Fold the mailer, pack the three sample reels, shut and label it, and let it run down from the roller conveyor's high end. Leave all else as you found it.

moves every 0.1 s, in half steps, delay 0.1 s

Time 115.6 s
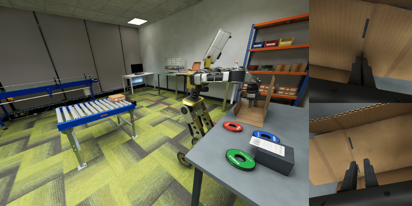C521 R686604462509599495567498574000e620531427 L734619497521596480570500571002e738546575

R416472521501500506500e452472481
R418488537501500506500
R421502548501500506500
R427516548503500505500
R436530542503500505500
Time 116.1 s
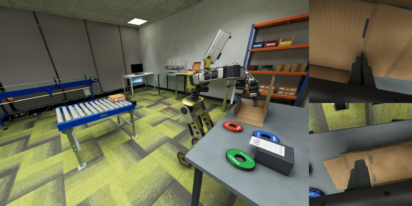C521 R664600471506600495567500574000e611527423 L734619497521596480570500571002e738546575

R462556515
R490570484e499534492
R513550449e485524490
R532518428e472512486
R554504431505500497500e483510492
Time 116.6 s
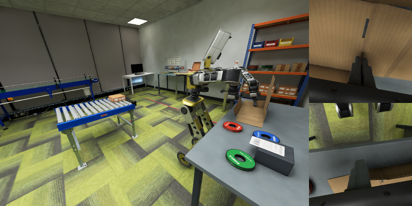C521 R659612467504600496567500574000e608534421 L734619497521596480570500571002e738546575

R574502450507500495500
R589502482509500491500
R593502515512500488500
R580502549512500488500
R559502573512500489500e551510525
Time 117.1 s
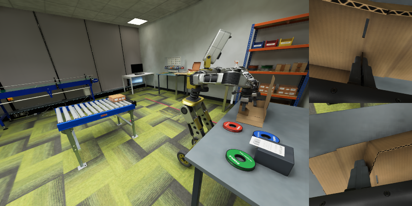C521 R680612461511599505567489573000e616539423 L734619497521596480570500571002e738546575

R530500589507500493500
R504500585503500496500
R497500554
R498502518
hold
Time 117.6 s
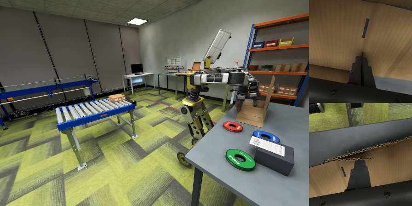C521 R684612480516598509566483573000e624539428 L734619497521596480570500571002e738546575

hold
R497464494498500498500
R492430483499502494500
R492442454504502488500
R494474428510502483500
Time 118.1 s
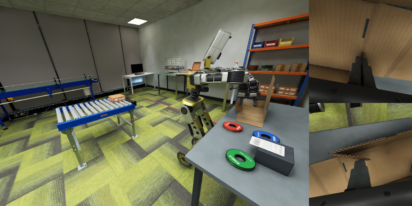C521 R683603477519598508566481572000e617534425 L734619497521596480570500571002e738546575

R494496412515502482500e407520457
R497506409515502480500e408526465
R497510409515502480500
R497510409515502480500
R497508409515502480500
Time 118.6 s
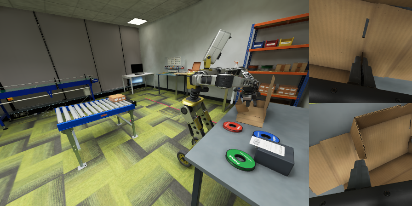C521 R681602454537591521562459567000e593542416 L734619497521596480570500571002e738546576

R497510409515502480500
R504516412517500482500
R512524415520498485500
R521532420522496485500
R530536427522494487500
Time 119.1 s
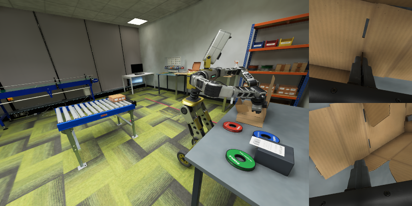C521 R682606430552578535553438558000e583555415 L734619497521596480570500571002e738546576

R554532449516496490500
R570524475509498493500e577522513
R562512519501502496500
R541504554492506497500
R501504565482514498500
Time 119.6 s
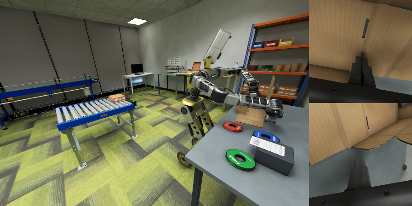C521 R696612424556570544547429552000e596561417 L734619497521596480570500571002e738546575

R470502558474520496500
R464500556472518496500
R478500558469514502500
R492502559471510508500
R504502559470508514500
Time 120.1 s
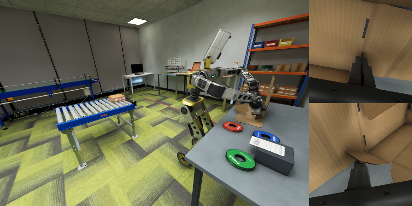C521 R690612441562577516555443561000e591548415 L734619497521596480570500571002e738546575

R519502555468508516500
R533498553468506516500e599478526
R548500547470504516500e610476537
R563500537472502514500e612480550
R576500517480502511500 Le501502492
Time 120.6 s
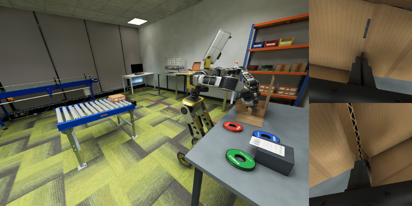C521 R698612455551586489564471571000e617542424 L734619497521596480570500572002e738547576

R581500501491502505500
R553500495
R519502497500500500500
R505500497
hold
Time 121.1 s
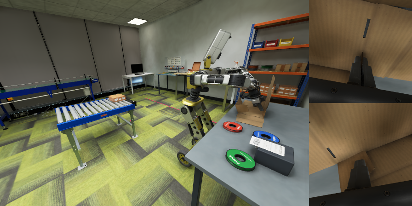C521 R711612456547587482566479572000e627542430 L734619497521596480569500572002e738546575

R500494498498500500540
R488466502499500504540
R473436508499500510526
R450436509492498517500
R434450507485498520500
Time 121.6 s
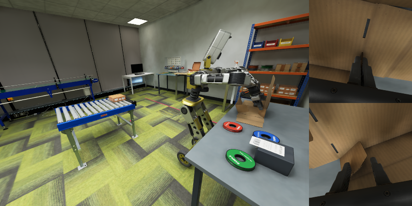C521 R706603457543588481567483573041e624535429 L734619497521596480569500572002e738546575

R420474507485500520500
R416496509488500516500e478468495
R432532509494500511500e487492494
R455564506
R480584501
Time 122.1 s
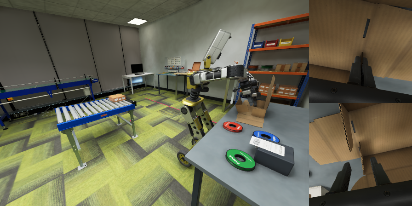C521 R687602459531591472567500574041e620531427 L734619497521596480569500572002e738546575

R496588497500500500500
R505570497
R509546493
R514528488e509512505
R521518481
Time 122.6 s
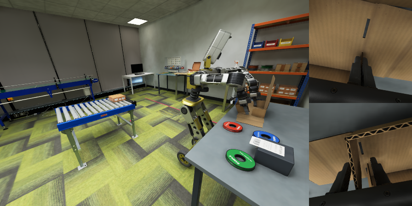C521 R687619458531591472567500574041e623540427 L734619497521596480569500572002e738546575

R527520478
R529520478 L498516502
R518516486 L500508502503500505500
L500500500505500507500
L500498498
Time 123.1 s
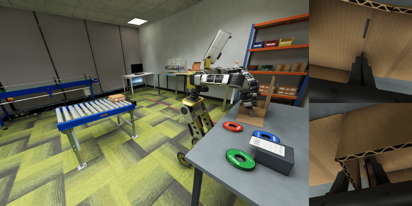C521 R693622453531591473567500574041e624542428 L734619497520596481570500572002e738546575

hold
hold
L498502500
hold
R500506502498500500460
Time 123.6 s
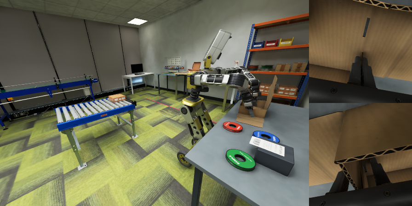C521 R693622453531591473567500574041e624542428 L734619497518597482569500572002e738546574

R500506502498500500460
R498506502500500500473
hold
R498508500
R498512500500500500500
R496516499
hold
R496516499
hold
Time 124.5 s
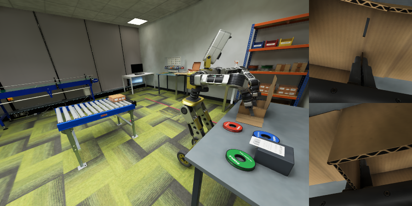C521 R693622453531591472567500574002e625542428 L734619497518597482570500572002e738546574

hold
L489480480494496501528
L476460458488494500500
L466458437478496495500
L473482432473496490500e503500466
L491494422475498488500e502504454
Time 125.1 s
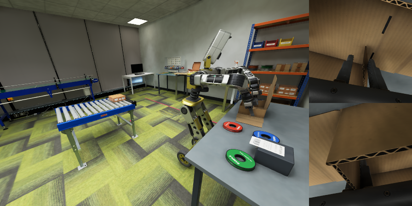C521 R693622454531591472567499574002e624542428 L728613486523593470567507574030e738545568

L507496422481500491500e499506447
L509498449e499502465
L504500482496500497500
L503500496
hold
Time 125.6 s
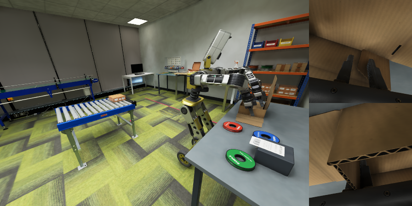C521 R693622453531591472568500573002e625542428 L729612475527589463567510574030e738545561

L502496500
L498466516505502505500
L491436533511502512500
L490440557514502512500
L491458578518502513500
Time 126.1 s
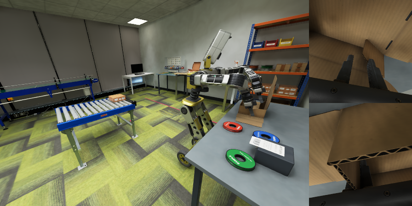C521 R693622453531591472568500574002e625542428 L728602482522592468567510574030e738540567

L496478590522500513500
L497492596525500512500
L496498600525502512500e487498563
L494498600525502512500e485498565
L484504599522500513500e482506568
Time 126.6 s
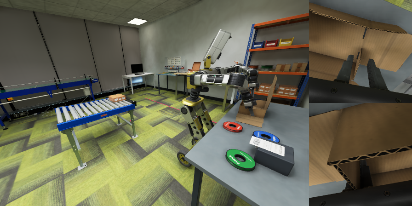C521 R693622453531591472568500574002e625542428 L726598508511599487567502574030e735539585

L475510595518500515500e477512565
L471514595516500516500
L470522587516500516500
L477548561512500512500
L494570531
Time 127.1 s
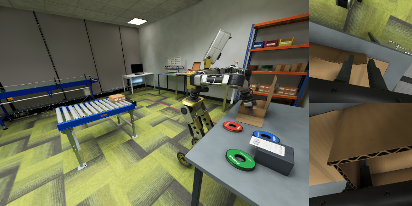C521 R693622453531591472568500574002e624542428 L719604531499600501567500574030e729544601

L530558500500500498500
L562534474495500493500
L564514448493500493500
L548504428493500493500
L522502414e533486422
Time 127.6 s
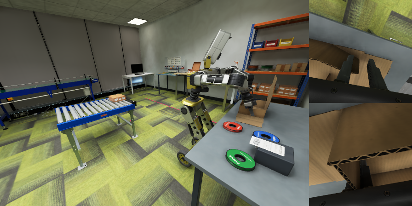C521 R693622453531591472568500574002e625542428 L731612522503600497567500574030e732545594

L492502410496500499500e529484409
L461504420494500503500
L436506439493498507500
L416502466493500505500
L414500492495500503500
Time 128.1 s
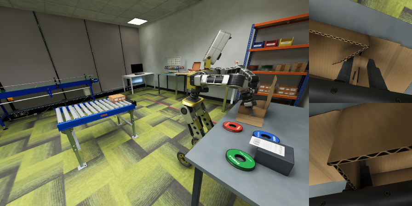C521 R693622453531591472568500574002e624542428 L719613504500600492567506574030e737543576

L447500501
L482502501
hold
hold
L517462496498500498470
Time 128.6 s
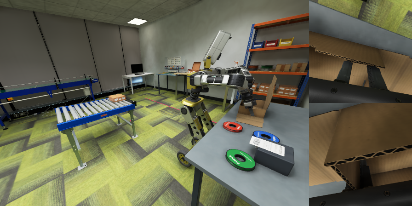C521 R693622454531591472567500574002e624542428 L712613504499600491567507574030e738543575

L535428497497500495500
L559432512499500494500
L577458529501500496500
L585476540501500496500
L584490546503500496500
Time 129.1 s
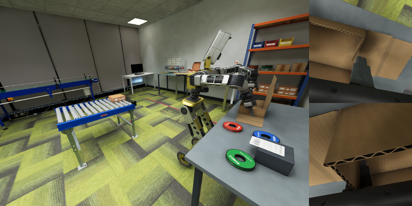C521 R693622454531591472567500574002e624542428 L728599509503599490567506574000e735541586

L582508550504500499500
L577526553508500501500
L575536555510500501500
L573538555508500503500e489506523
L571540556508500503500
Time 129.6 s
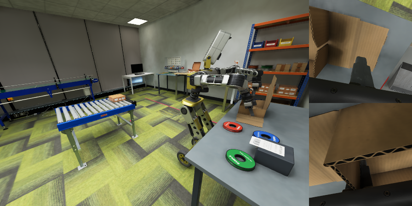C521 R693622454531591472567500574002e624542428 L749605524502600495567502574000e731544596

L568542552508500503500
L551560539506500503500
L533570527504500501500
L516548514
L506516503
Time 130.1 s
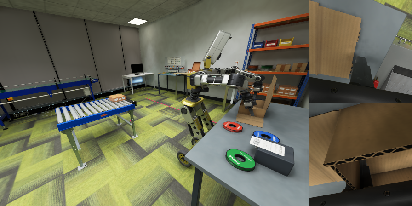C521 R693622454531591472567500574002e624542428 L761619534500600500567500574000e731547597

hold
hold
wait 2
L501500496
hold
hold
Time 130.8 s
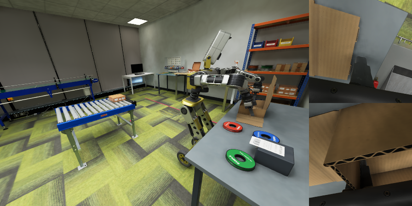C521 R693622454531591472567500574002e624542428 L761619534500600500567500574000e731547597

hold
L494512503500498502500
L487524504500496502500
L490526503
L494520497
L493510491
